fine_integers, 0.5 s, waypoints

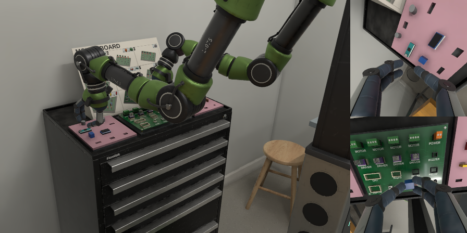R 569 -24 81, 0 -2 -100, -14 -99 2, 12, tips 0 -14 145, 12 16 147, -12 15 146. L 631 289 83, 51 8 -86, -83 -22 -51, 22, tips 0 20 145, 12 -19 146, -12 -19 146. Base. Camera -286 844 593, 61 -67 -43, -73 -68 3
56917,-2353,8121,31124,-2163,-20,1235,0,-1385,14481,1151,1584,14657,-1151,1537,14628,63145,28928,8284,-21345,16616,-5143,2191,0,1993,14502,1152,-1933,14645,-1152,-1883,14634,0,0,0

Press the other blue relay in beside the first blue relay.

57231,-9923,5528,31053,-2153,-60,0,0,-284,14081,1151,484,14258,-1151,593,14254,62626,28143,8310,-9599,26654,-1731,2220,0,1929,14516,1151,-1936,14645,-1152,-1877,14619,17,1,0
